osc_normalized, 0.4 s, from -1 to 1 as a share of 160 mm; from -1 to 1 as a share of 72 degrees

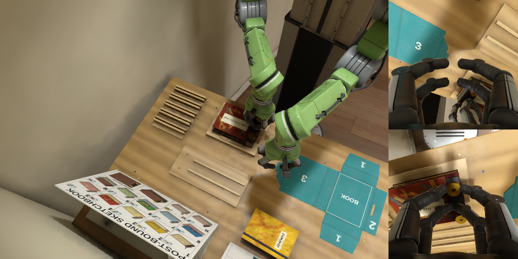R 314 23 70, 0 0 -100, -2 100 0, 19, tips 19 -16 146, 18 18 146, -18 5 146, -18 -7 146. L 416 166 118, 0 0 -100, 61 -79 0, 12, tips 18 14 131, 18 -14 131, -18 -14 131, -18 14 131. Base. Camera 779 252 1014, -28 -36 -89, -66 75 -9

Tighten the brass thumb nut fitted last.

[-0.006, -0.040, -0.001, 0.001, -0.001, -0.307, 0.94, 0.000, 0.000, 0.000, 0.000, 0.000, 0.000, 0.000, 0.000, 0.000, 0.000, 0.000, 0.000, 0.000, 0.000, 0.000, 0.000, 0.000, 0.000, 0.81, 0.000, 0.000, 0.000, 0.000, 0.000, 0.000, 0.000, 0.000, 0.000, 0.000, 0.000, 0.000, 0.000, 0.000, 0.000]
